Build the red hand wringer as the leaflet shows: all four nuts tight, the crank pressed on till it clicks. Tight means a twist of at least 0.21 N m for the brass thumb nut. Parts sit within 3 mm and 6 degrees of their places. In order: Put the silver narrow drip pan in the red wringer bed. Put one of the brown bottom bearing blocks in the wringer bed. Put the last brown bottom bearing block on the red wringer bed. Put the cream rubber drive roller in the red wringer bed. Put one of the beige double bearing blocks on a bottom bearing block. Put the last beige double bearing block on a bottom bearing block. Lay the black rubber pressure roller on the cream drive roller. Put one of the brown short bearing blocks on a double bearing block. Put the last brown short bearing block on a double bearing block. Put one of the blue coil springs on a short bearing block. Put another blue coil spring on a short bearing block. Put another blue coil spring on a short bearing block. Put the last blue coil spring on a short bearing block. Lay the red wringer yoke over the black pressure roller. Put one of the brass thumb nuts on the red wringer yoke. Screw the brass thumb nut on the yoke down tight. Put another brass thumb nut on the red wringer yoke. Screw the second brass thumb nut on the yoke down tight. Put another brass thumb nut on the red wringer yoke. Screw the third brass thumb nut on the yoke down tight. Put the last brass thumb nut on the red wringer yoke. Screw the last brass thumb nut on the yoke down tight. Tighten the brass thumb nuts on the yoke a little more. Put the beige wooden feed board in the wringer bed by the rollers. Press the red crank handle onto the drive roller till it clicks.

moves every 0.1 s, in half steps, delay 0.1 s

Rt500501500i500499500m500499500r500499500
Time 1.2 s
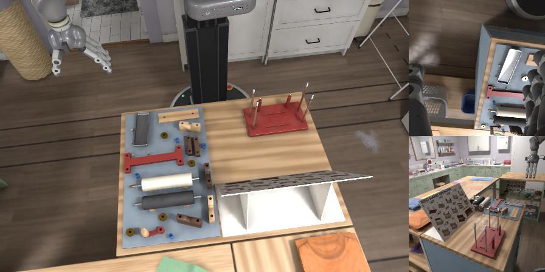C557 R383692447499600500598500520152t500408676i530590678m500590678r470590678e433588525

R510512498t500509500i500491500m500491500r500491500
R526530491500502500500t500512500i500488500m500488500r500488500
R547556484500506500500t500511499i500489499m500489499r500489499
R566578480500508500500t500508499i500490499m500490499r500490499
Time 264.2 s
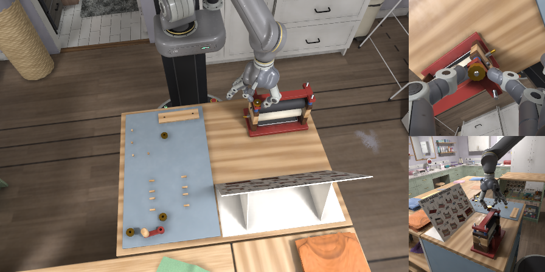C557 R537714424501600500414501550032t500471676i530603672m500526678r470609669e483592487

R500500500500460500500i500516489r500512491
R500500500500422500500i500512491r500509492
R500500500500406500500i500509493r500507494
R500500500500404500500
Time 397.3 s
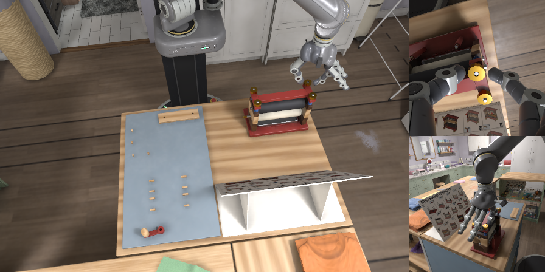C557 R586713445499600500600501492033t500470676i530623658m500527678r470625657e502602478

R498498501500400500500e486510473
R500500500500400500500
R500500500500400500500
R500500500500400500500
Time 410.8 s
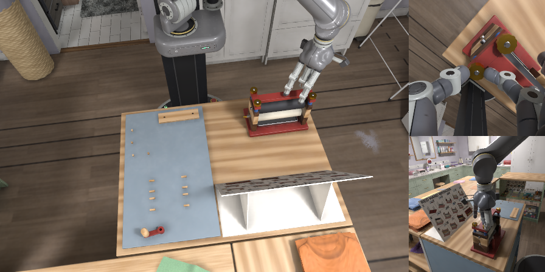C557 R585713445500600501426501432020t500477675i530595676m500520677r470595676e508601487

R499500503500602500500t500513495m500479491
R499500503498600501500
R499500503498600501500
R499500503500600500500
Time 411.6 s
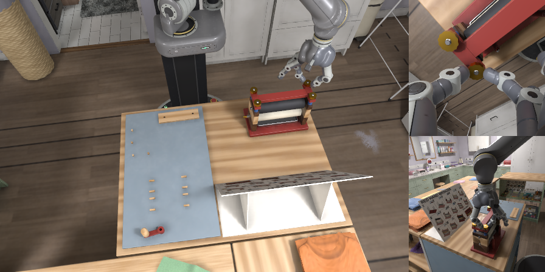C557 R585713446501600499418501557020t500477675i530595676m500520677r470595676e511600495

hold
Rt500513496m500481493
Rt500505499m500493498
Rt500499500m500501500
Rt500498500m500502500
Rt500497500m500503500
hold
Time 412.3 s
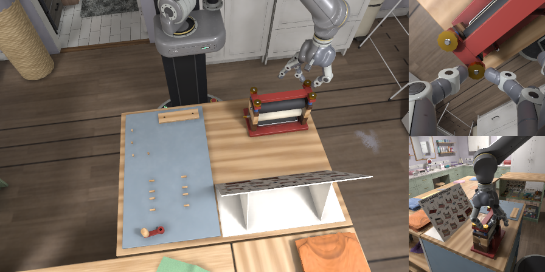C557 R585713446501600499418501558024t500475676i530595676m500522677r470595676e512600495

Rm500502500
R497500499t500499499
Ri500505497m500501500r500505497
R499498498t500499500i500510495m500501500r500510495
R499498498500494500500m500501500
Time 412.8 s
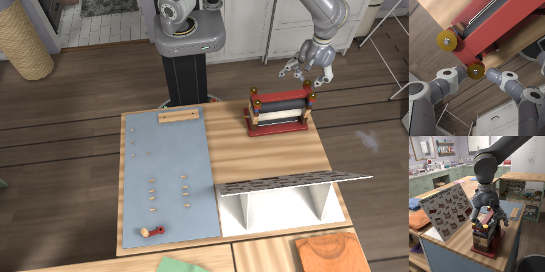C557 R585714446501600499418501557028t500473675i530596676m500524677r470595676e512600495

R499500498500460500500t500499500i500511494m500502500r500512494
R499500498500422500500t500499500i500513492r500514491
R499500498500404500500i500516489m500502501r500515489
R500500500500400500500t500499501i500512491r500512490
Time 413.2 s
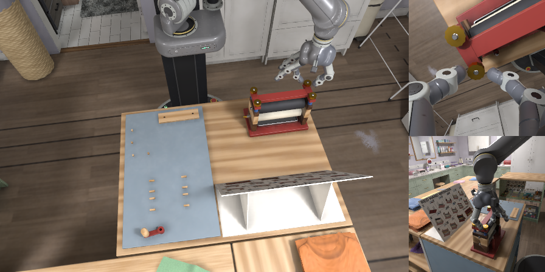C557 R585713446501600500404501529031t500472675i530610668m500526677r470610668e511600493

R500500500500400500500i500509493r500509493
R500500500500400500500
R500500500500400500500e487502475
R500500500500400500500i500501499
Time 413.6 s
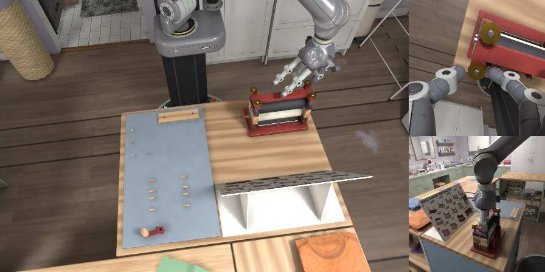C557 R585713446501600500412501453034t500471676i530624658m500527678r470624657e508600489

R500500500500400500500
R501500502500400500500
R500500500500400500500r500500499
R500500500500400500500
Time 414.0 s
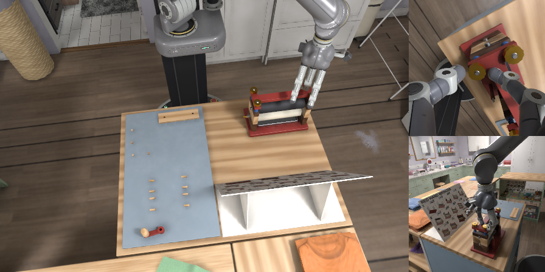C557 R585714445500600500471500404034t500471676i530624657m500527678r470624657e506601485

R500500500500400500500r500502498
R500500500500400500500r500503497
R500500500500400500500r500503497
R500500500501400502500r500505496
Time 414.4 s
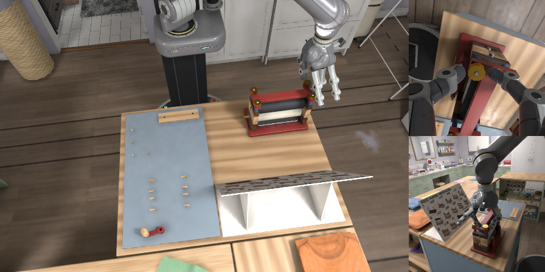C557 R586714445500600500555500417034t500471676i530625657m500527678r470621660e503602479

R500500500501400502500r500503497
R503500501500402500500
R501500502500402500500r500504496
R498500501500400500500e486510473
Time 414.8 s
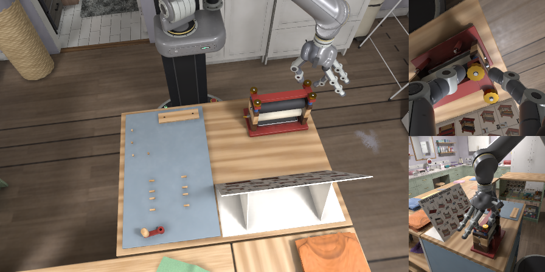C557 R586714445500600500596500470034t500471676i530625657m500527678r470620661e501603476

R498500501500400500500r500505496
R498500501500400500500r500505496
R498500501500400500500
R500500500500400500500r500501499
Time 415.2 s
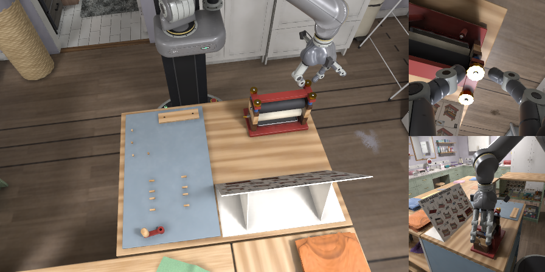C557 R586714446500600500588500547034t500471676i530625657m500527678r470624658e498605471

R500500500500400500500r500501499
R500500500500400500500
R500498500500400500500
R500498500500402500500
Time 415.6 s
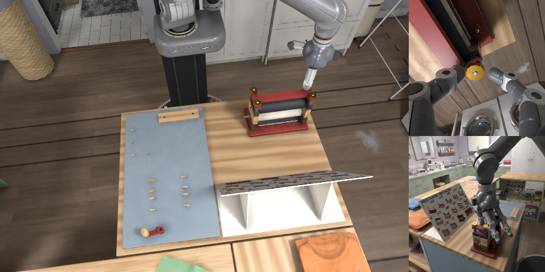C557 R586714446500600500529500596034t500471676i530625657m500527678r470623658e496607466

R497500499498402501500e491516474
R498502501498400501500e484532453
R498502501500410500500e478548435
R499500498500448500500
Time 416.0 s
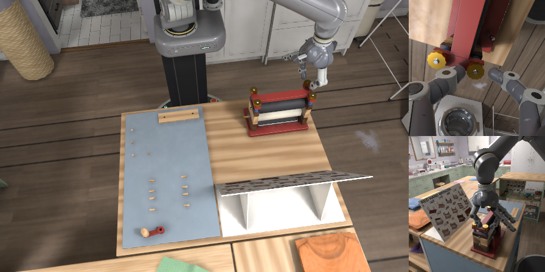C557 R586714447500600499454501589033t500471676i530625657m500527678r470623658e493612459

hold
R502498504e500506496
Re499506494
hold
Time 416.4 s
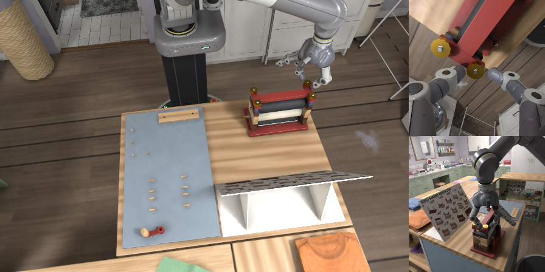C557 R586713447500600499434501576033t500471676i530625657m500527678r470623658e491616453

Rt500506500m500495500
hold
Rm500495500
R500500500t500503499i500499501m500496499r500501499
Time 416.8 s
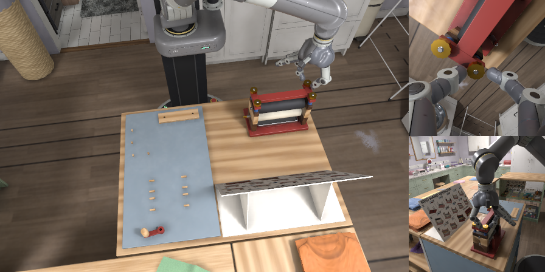C557 R586713447500600499435501576027t500474676i530625657m500524678r470623658e491616453

R499500503500508500500t500508497i500494505m500489496r500498502e504492509
R500500500500546500500t500509496i500493506m500487495r500493506e516468541
R500500500502584499500i500492506r500490508e520462552
R500498500500600500500t500510496i500492506m500486494r500490507
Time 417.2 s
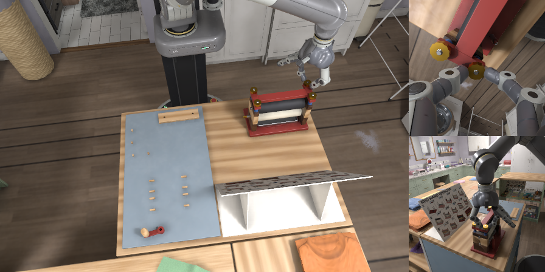C557 R586714446500600499447501585022t500476676i530620661m500521677r470621661e492613457

R499498498500602500500t500514495i500492506m500481492r500493505
R499498498500602500500t500517493i500492505m500477490r500493504
R500498500500600500500t500518493i500492505m500475489r500492505
R500498500500600500500t500517493i500492505r500492505
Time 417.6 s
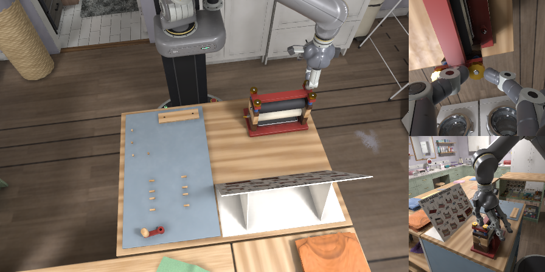C557 R586714446500600499523501597021t500476675i530611668m500521677r470610669e495609464

R500500500500600500500t500518493i500492505m500474489r500492504
R501500502499600498500i500492505m500475489
R501500502499600498500
R501500502502600499500m500476490r500496502
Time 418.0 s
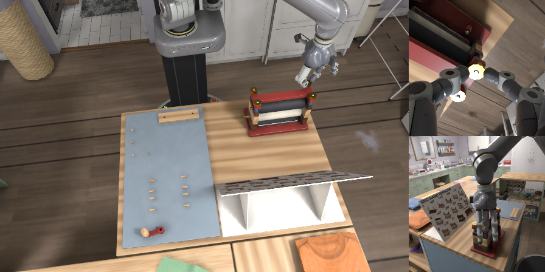C557 R587714445500600499585501553020t500477675i530601674m500520677r470600674e498606469

R501500502502600499500e508494514
R501500502500600500500
R501500502500600500500
R501500502500600500500t500517494i500500499m500477490r500498500
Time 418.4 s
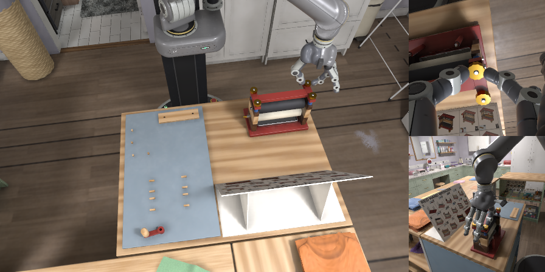C557 R586714445499600500597501478020t500477675i530598676m500520677r470596676e500604473

R501500502500600500500
R503500501499600498500
R503500501499600498500i500497501
R503500501500600500500
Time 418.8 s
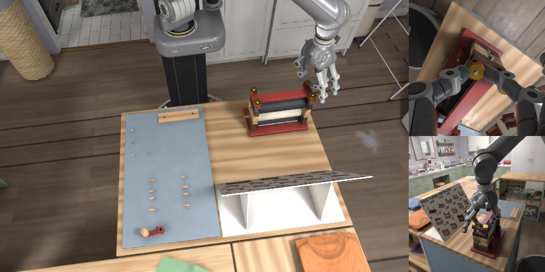C557 R585714445500600500553501415020t500477675i530598675m500520677r470594676e503603478

R503500501500600500500
R502500499499600498500t500516494m500478491
R502500499499600498500
R501500497500600500500
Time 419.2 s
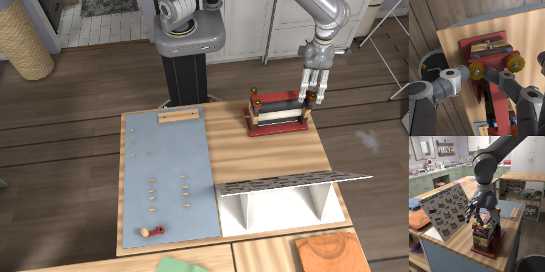C557 R585714445500600501478501403020t500477675i530595676m500520677r470594676e505601483

R501500497500600500500t500515495m500479492
R501500497500600500500e507498512
R501500497500600500500t500514495
R499502498498600501500t500513495m500480492
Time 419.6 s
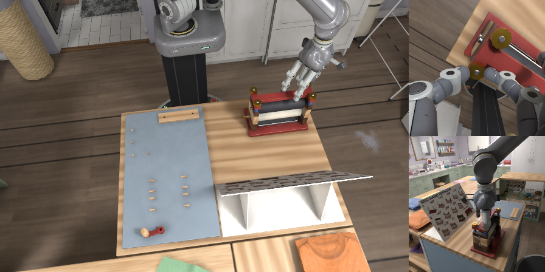C557 R585714446501600501416501446020t500478675i530595676m500521677r470594676e507601487

R499502498498600501500t500512496m500481493
R499502498500600500500t500511496m500482493
R499502498500600500500
R497502499500584500500m500483493
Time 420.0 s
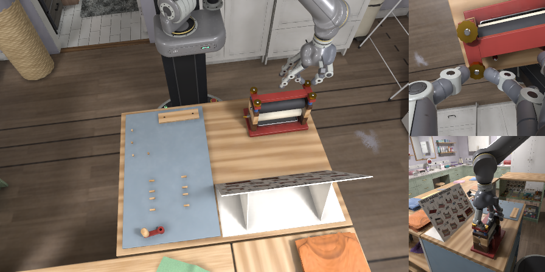C557 R585714446501600500402501522020t500478675i530595676m500521677r470594676e510600491

R497502499500544500500
hold
hold
Rt500509497m500485495
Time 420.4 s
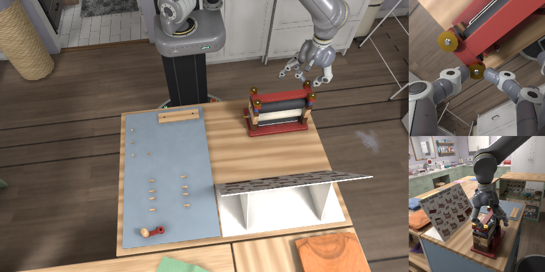C557 R585714446501600500418501557020t500477675i530595676m500521677r470594676e511600494

Rt500504499m500494498
Rt500499500m500501500
Rt500498500m500502500
Rt500497500m500503500
R500502500t500497500m500503500
Rt500497500i500504498r500504498
hold
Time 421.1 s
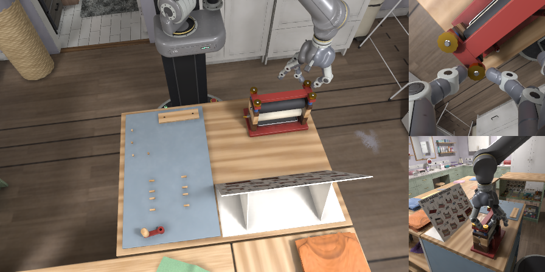C557 R585714446501600500418501557028t500473675i530595676m500524677r470594676e511600493

R501498502500498500500t500498500i500514493m500502500r500513494
R498500501500466500500i500520489r500515492
R497500499498424501500i500519488r500519488
R499500498498402501500t500499500i500513490m500501500r500517488
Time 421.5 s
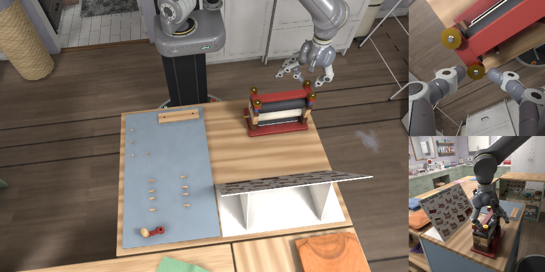C557 R585714446501600500408501540032t500471676i530613667m500526678r470608669e511600493

R502500499500398500500i500505496r500511492
R500500500500400500500i500503497r500507494
R499500498500400500500i500505496
R500498500500400500500i500506495r500503498e486504473
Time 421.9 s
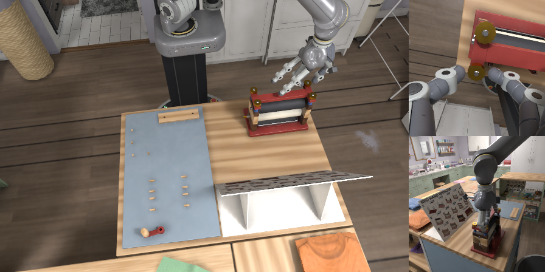C557 R585714446501600500407501464033t500471676i530619662m500527678r470622659e509600489

R500500500501400502500
R499500498501400502500
R500500500502400499500
R500498500502402499500
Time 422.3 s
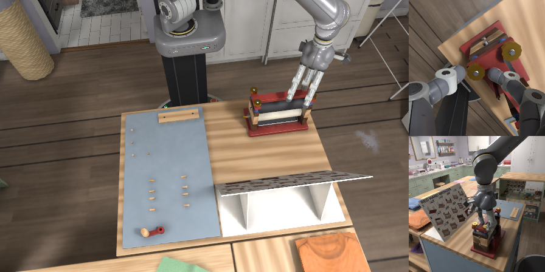C557 R585714445500600500460500408033t500471676i530624658m500527678r470625657e506601484

R497500499500402500500
R500500500500400500500
R501500502500400500500
R500500500500400500500
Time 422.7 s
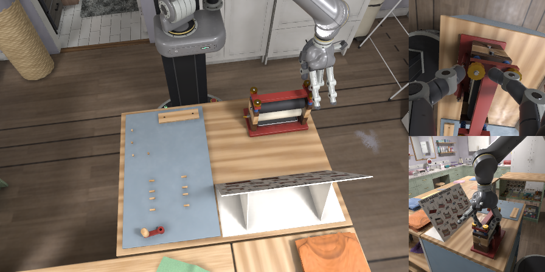C557 R585714445500600500536500407033t500471676i530624658m500527678r470625657e503602480

R500500500500400500500
R500498500500400500500
R500498500500400500500
R501500502500400500500
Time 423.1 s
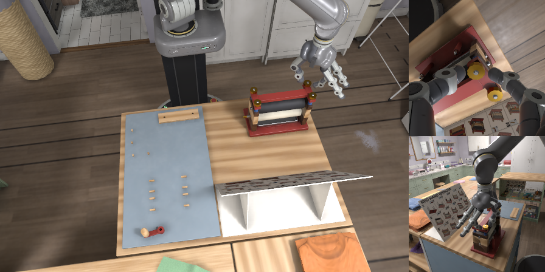C557 R586714445500600500592500460033t500471676i530624658m500527678r470625657e501603476

R501500502500400500500e488510472
R500500500500400500500
R498500501500400500500
R498500501498402501500
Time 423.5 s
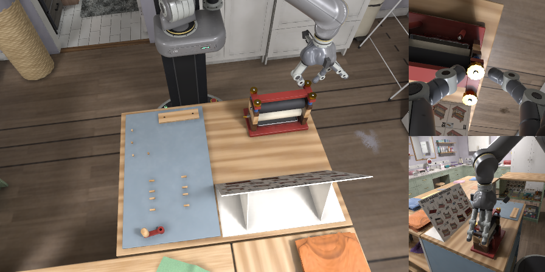C557 R586714445500600500593500536033t500471676i530624658m500527678r470625657e498605470

R498500501498400501500
R498502501501400502500
R500502500501400502500
R500500500500400500500
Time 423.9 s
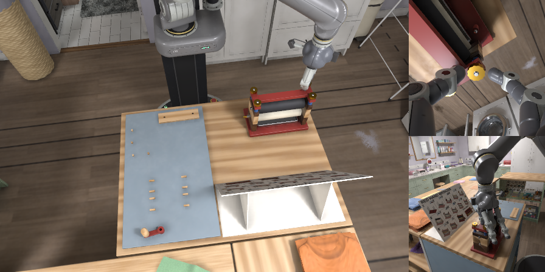C557 R586714446500600500541500591033t500471676i530624658m500527678r470625657e496607466

R500498500500402500500
R498500501500400500500e485524465
R498502501500396500500e476550434
R499502498500406500500e475564422
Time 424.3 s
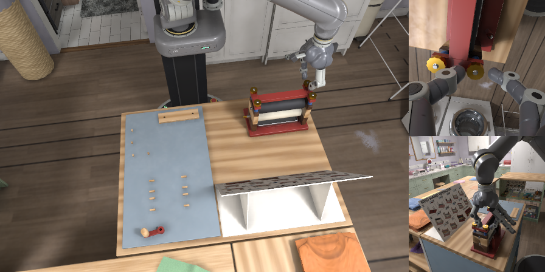C557 R586714447500600499454500589033t500471676i530624658m500527678r470625657e492614455

R500498496500446500500e486542452
hold
hold
hold
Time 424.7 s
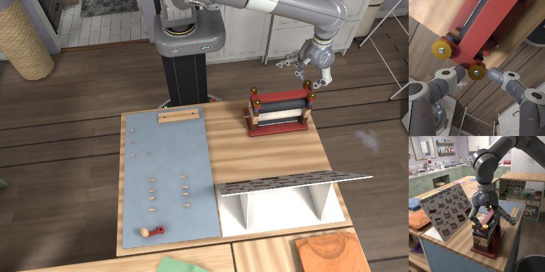C557 R586714446500600500434501575033t500471676i530624658m500527678r470625657e490620449

Rt500504500m500496500
hold
Rt500504500
R501500502t500501500m500500501
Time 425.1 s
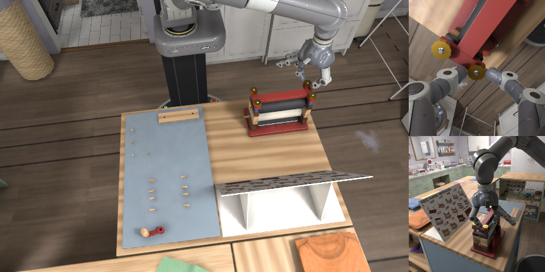C557 R586714446500600499435501576026t500474676i530624658m500524678r470625657e490620449

Rt500506498i500499500m500491497r500498501
Rt500515495i500497503m500477491r500495504
Rt500523491i500494505m500466484r500493506
Rt500523490i500493506r500492506
R498500501500510500500t500523491i500492506m500468485r500492506e501494508
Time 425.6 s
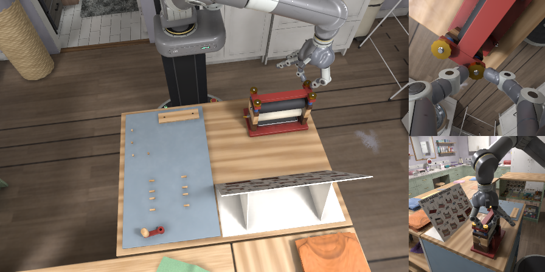C557 R586714446500600499435501576020t500477675i530618663m500520677r470619662e490620450

R499504503500548500500t500521492i500492505m500472487r500492506e512462543
R501510502500588500500t500512496m500480492r500492505e529438577
R502510499501602502500t500506498i500499501m500486494r500492505e528448571
R501510497501604502500t500502500m500492498r500492505
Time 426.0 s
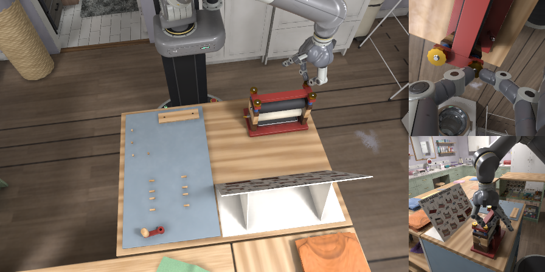C557 R586713447501600499465501594005t500485672i530606672m500513674r470610668e493612459

R500510496500602500500t500498501i500503498m500498500r500492505
R498510496500602500500t500496502m500501501r500492505
R497510497502602499500t500495502i500503498m500503501r500496502
R497510497503602501500t500494503i500506496m500505502r500501499
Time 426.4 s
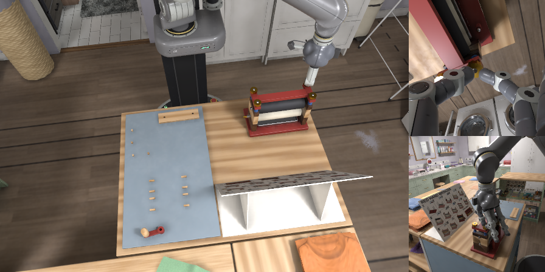C557 R587713446500600499542501591006t500484672i530605672m500513675r470601674e496607467

R497510497503602501500t500493503i500509494m500506502r500507496
R497510499500602500500i500509493m500506502r500511493
R496512500500602500500t500492503i500508494m500505502r500512493
R496512500503602501500t500493503i500512490r500517488
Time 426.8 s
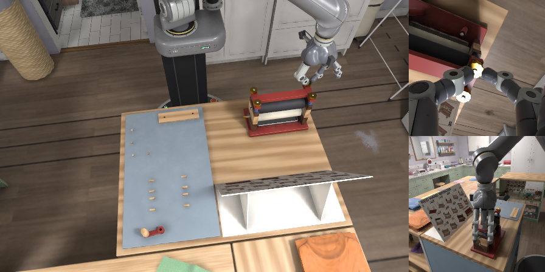C557 R587713445500600499594500534011t500484673i530612668m500518677r470605671e499604472

R496512502503602501500t500492504m500501501r500515488
R496510502500602500500t500490505i500509493
R497510503500602500500t500489505i500505496
R497512503502602499500t500487506i500503497
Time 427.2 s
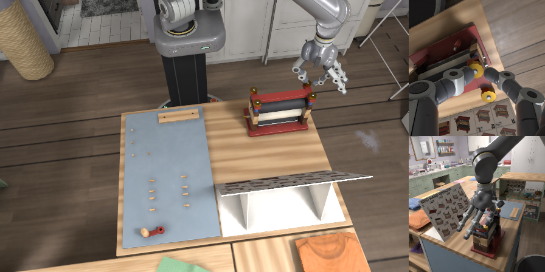C557 R586713445500600500591500458014t500484673i530621660m500521678r470622659e502603477

R496512502502602499500t500486506r500501499
R497512503500602500500t500485506i500501499
R498514505500600500500t500484505e508498514
R498514505500600500500t500483505
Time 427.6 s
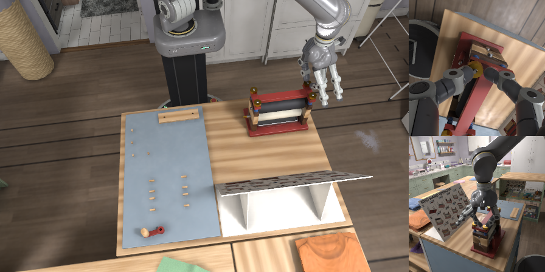C557 R586712444500600500534500406015t500482674i530624657m500521678r470624657e504602481

R497510499500602500500t500489503
R498502501500602500500t500503499
R497500503500600500500t500508497
R498500501500600500500t500509497m500498499
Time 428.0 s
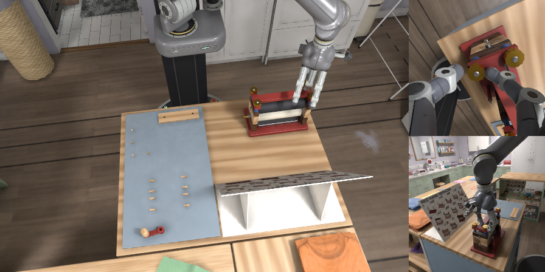C557 R585714445500600501458501409031t500468679i530625657m500522679r470624657e507601485

R498500501500600500500m500497499
R499500503500600500500
R500498500500600500500t500503499m500496499
R500500500500600500500t500503499
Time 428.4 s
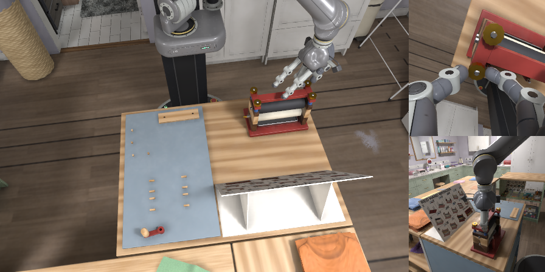C557 R585714446501600500406501466024t500475676i530625657m500523678r470624657e509601489

R500500500498600501500
R500500500498600501500t500503499m500495499
R500500500500580500500t500504499
R500500500500540500500
